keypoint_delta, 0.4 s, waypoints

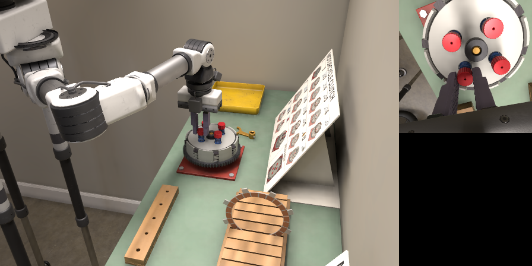R -13 567 928, 0 100 -1, 94 0 -34, 20. Base. Camera 685, -2 53 85, 100 3 0

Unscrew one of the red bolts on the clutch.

R502500503521500478477500529 B500500500
